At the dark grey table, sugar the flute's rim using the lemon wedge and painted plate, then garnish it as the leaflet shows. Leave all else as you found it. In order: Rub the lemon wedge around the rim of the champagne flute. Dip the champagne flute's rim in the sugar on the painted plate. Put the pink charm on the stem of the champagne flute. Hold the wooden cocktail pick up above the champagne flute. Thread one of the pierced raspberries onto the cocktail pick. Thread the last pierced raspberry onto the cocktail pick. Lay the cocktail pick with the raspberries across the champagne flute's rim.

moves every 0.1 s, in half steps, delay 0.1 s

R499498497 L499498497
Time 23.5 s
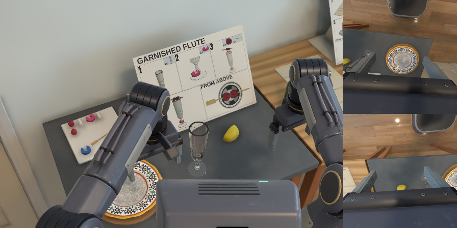C546 R571717434500600500411500455110e574658356 L483709406500600500411500455110e453659334

B502497498
B507489492
L501500498 B515478483
B522468475
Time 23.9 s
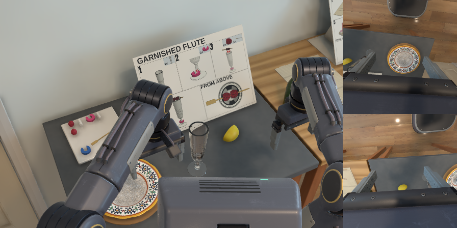C546 R574716436500600500410500457110e576658357 L486709409500600500410500457110e454659337

B527459468
B530453464
B533448460
B534446458
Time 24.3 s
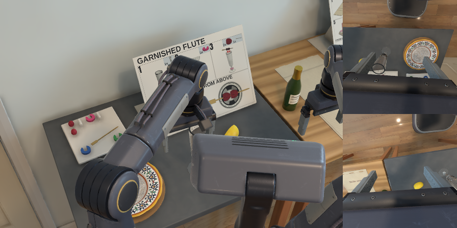C546 R597716448500600500406500466110e589658368 L507709430500600500406500466110e466659358

B534447459
B532449461
B529455465
B525462470
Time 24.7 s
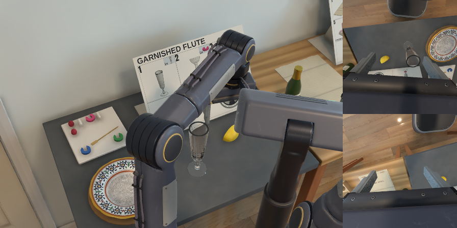C546 R627717459500600500403500477110e609658381 L534709452500600500403500477110e486659386

B519472478
B512483487
hold
hold
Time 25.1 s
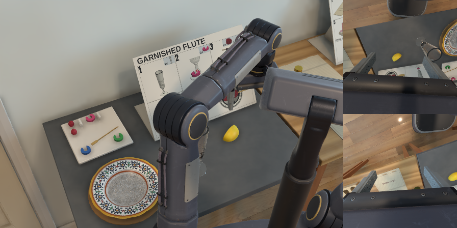C546 R641717463500600500402500483110e621658386 L548709461500600500402500483110e498659400

hold
hold
R499502502500500500460 L500500500500500500480
R488504503500504500460 L488494497501494494500
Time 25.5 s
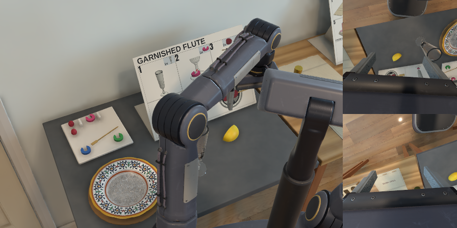C546 R641717463500600500402500482110e621658387 L548709461500600500402500482110e498659400

R471510506500508500460 L474488494503486488500
R446524516500512500500 L452482494504476478500
R423538525500518500500 L434480494504466469500
R403546530500524500468 L419480494502458459500
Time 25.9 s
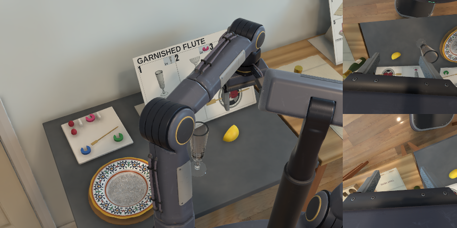C546 R633721466500600500401500490087e622658388 L541707460512599503405512470090e492657396

R393550532500526500500 L415484492500454453500
R389554535502528501500 L416492490498452450500
R390556538502530501500 L423502489494452448500
R390556538502530501500 L428516492488454447500
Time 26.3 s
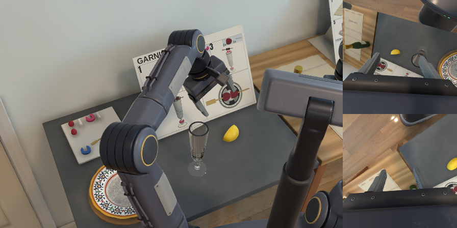C546 R610732474500600500400500510062e623659396 L523705459543590512431541441090e474657380

R388556539500528500500 L434528494484458446500
R389552539500528500500 L441542493482462446500
R389552539502530501500 L445554493478462445500
R392550538502530501500 L455568491476468444500
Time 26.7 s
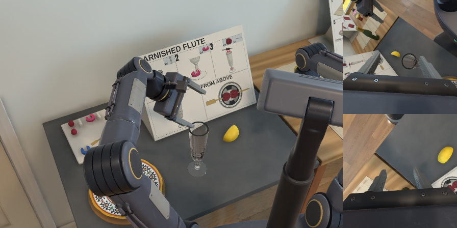C546 R586744482501600499405501531062e621662414 L510712458570568520473552419090e468659369

R390550538502530501500 L460580491474472443500
R387554540502530501500 L461596494471474441500
R389556539502528501500 L464604496468478442500
R403550535502526501500 L472612498467484444500
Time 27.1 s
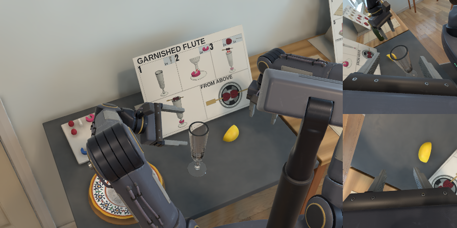C546 R562756491501600499414501550062e611667433 L501731457589538526511537408090e467659379

R420540528502522501500 L479618497469488445500
R441528520502516501500 L487614496473492451500
R465518512502510501500 L493594496478494463500e456604621
R485508504 L497570496485496472500
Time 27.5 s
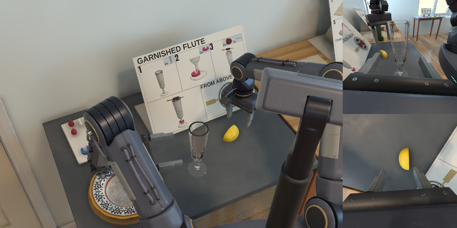C546 R547764496501600500422501562062e598674444 L496754457595508528528509404090e459674413

L499542497490498484500
L501520498495500493500
hold
hold
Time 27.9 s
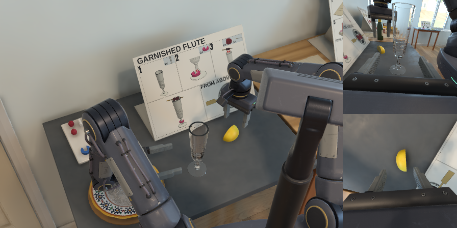C546 R545765497500600500422500563062e596675446 L496763457596500530530500404090e454687425

hold
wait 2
R503498499 L504496497
hold
hold
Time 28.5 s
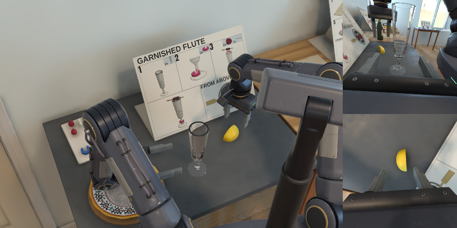C546 R546765497500600500422500563062e596675446 L496762456596500529529500404090e454687425

R502498496
hold
R501500498
R498508499 L511500501
R498520499500502500500 L523500507
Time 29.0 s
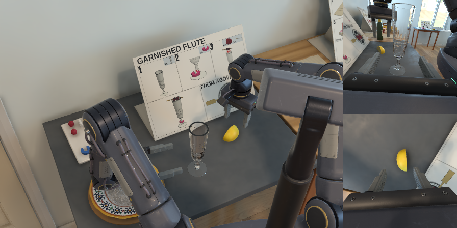C546 R546765497500600500422500563062e596674445 L496762456596500529529500404090e454687425

R498536499e497518519 L541498511
R497550501 L557498515
R498558499 L565498518
R499558497 L563496517
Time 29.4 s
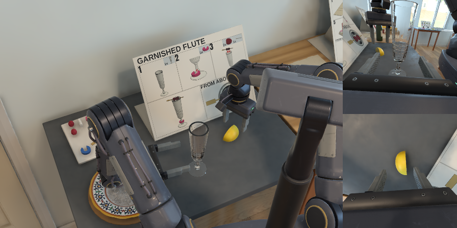C546 R545772497500600500423500564062e596678449 L504762459596500529529500404090e457686427

R501546498 L554496513
R502530501 L539498510
R502516501 L522500504
R503508499 L513498502
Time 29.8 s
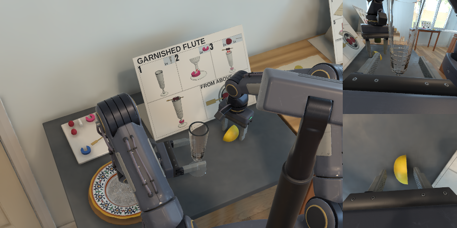C546 R545782497500600500423500564062e593681452 L515762463596500529529500404090e461686429

hold
hold
R501498498499500502495 L499500497500500500495
hold
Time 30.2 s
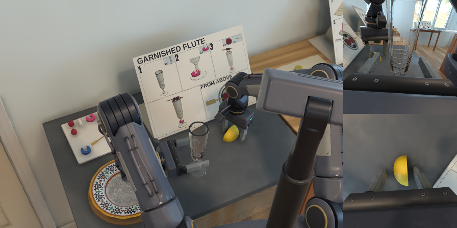C546 R545783497500600500423500564062e593682453 L517762463596500529529500404090e462686429

hold
L501498498
hold
R499498497500500500495 L501498498500500500495
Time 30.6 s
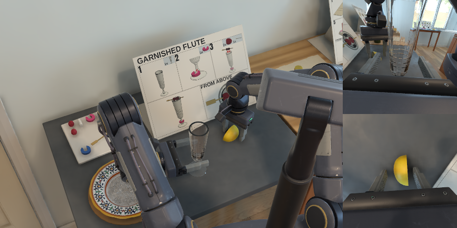C546 R545783497500600500423500564057e594682453 L517762463596500529529500404085e462686429

hold
R501500498500500500495 L501498498502500501495
hold
R501500498500500500495 L503500499500500500495
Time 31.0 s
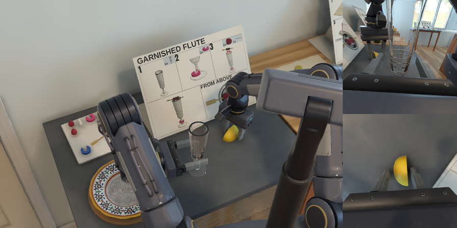C546 R545783497500600499423500564047e594682453 L517762463596500529529500404075e462686429

R501498498
R501498498500500500495 L501498498500500500495
Le506500505
R501498498500500500495 L501498498500500500495
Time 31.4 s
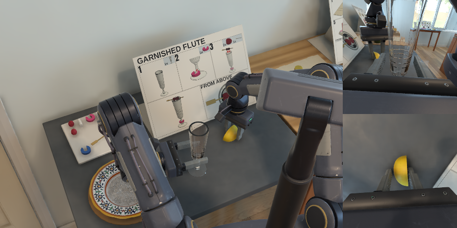C546 R545783497500600499423500564037e594682453 L517762463596500529529500404065e462686429

L501500498
R501500498500500500495 L501500498500500500495
hold
R501498498500500500495 L501498498500500500495
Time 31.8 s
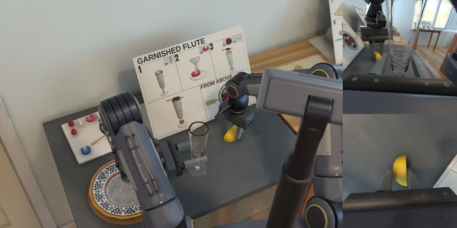C546 R545783497500600499423500564030e593682453 L517762463596500529529500404055e463686430

hold
R501498498502500501495 L501498498500500500495
hold
L501498498500500500495
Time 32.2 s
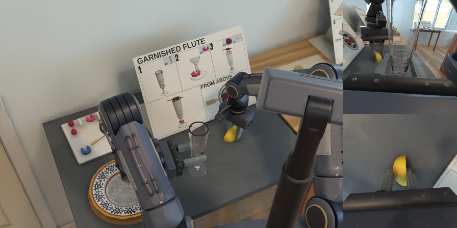C546 R545783497500600499423500564029e594681453 L517762463596500529529500404045e463686430

hold
L501500498500500500495
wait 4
R500492500
R499484497
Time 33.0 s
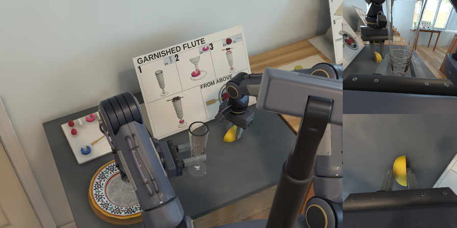C546 R545783497500600500423500564029e594681453 L517762463596500529529500404043e463686430

R496466494
R495446491
R490420488498500499500
R485406481497500501500
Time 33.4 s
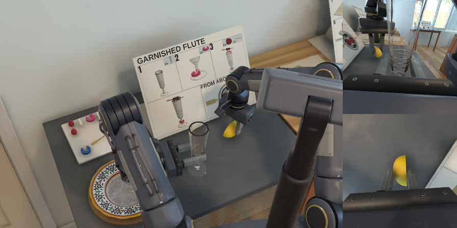C546 R544775496500600500423500564029e594678450 L517762463596500529529500404043e463686430

R476392471496500503500
R474388463496500503500e509472464
R467388457496500503500e505476467
R460390454496500505500
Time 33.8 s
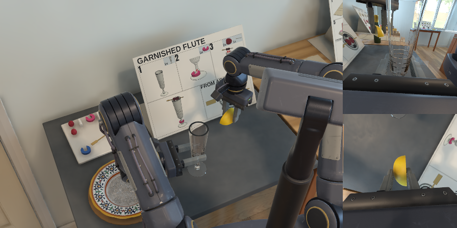C546 R539752490498600498423500564029e596672442 L517762463596500529529500404043e463686430

R451394445494500504500
R446406438493500505500
R443432434493500505500
R445458435493500505500
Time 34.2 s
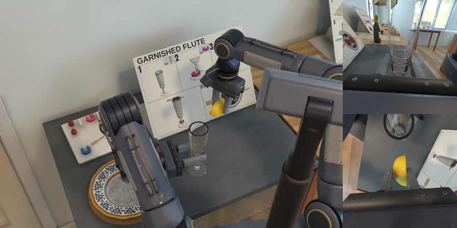C546 R528731478494600494423500564029e594667435 L517762463596500529529500404043e463686430

R452484443493500505500
R467506459
R481520475498500504500
R492522489
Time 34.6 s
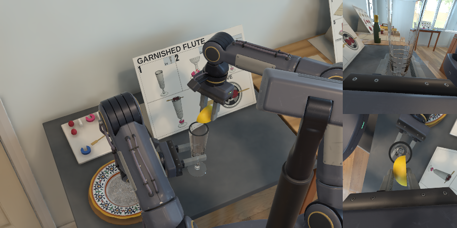C546 R519729468492599490423500564029e591666433 L517762463596500529529500404043e463686430

R499518497
R500512500
hold
hold
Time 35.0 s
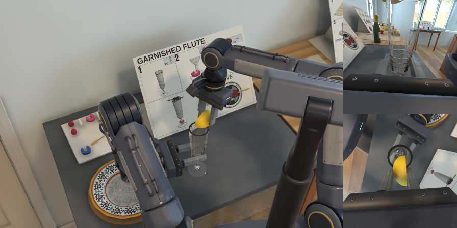C546 R518732467491599490423499564029e591666434 L517762463596500529529500404043e463686430

hold
R502502496
R502506496
R501506498
R501504498
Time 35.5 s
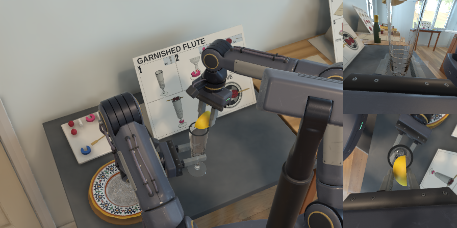C546 R518733467491599490423499564029e591666434 L517762463596500529529500404043e463686430

R495504502497500496500
R485504508495500491500
R475502510495500487500
R471502506496498485500
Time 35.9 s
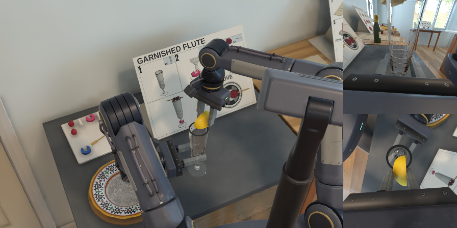C546 R517733468493599488423503564029e588667435 L517762463596500529529500404043e463686430

R470504497499498484500
R470504492503498484500
R472502484507498486500
R477504480509498487500
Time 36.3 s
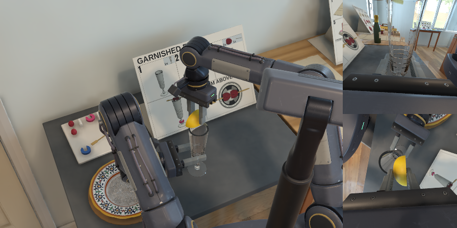C546 R510733469505599487423512563029e576671438 L517762463596500530530500404043e463686430

R480504472512500490500
R485502471515500492500
R492504467515498496500
R499504466516498499500
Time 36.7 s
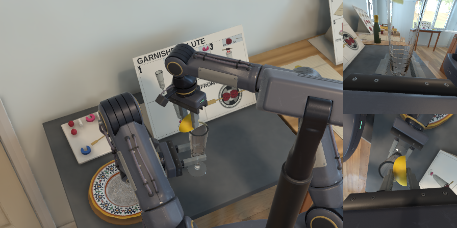C546 R506733464513599496424513564029e570671434 L517762463596500529529500404043e463686430

R508502466515498501500
R514502467513498504500
R518504473512500508500
R523504476510500512500
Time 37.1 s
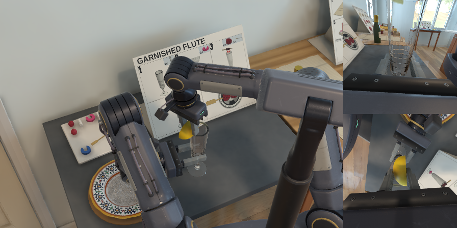C546 R507733458512599507423504564029e574666428 L517762463596500529529500404043e463686430

R529502481509498513500
R533504487505498513500
R532504493502498514500
R533504501499500515500
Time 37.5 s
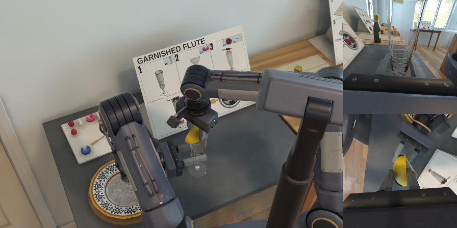C546 R511733454502599513423493563029e584661423 L517762463596500529529500404043e463686430

R534504508495500515500
R531502515491500513500
R526504519488498510500
R522504524488498507500
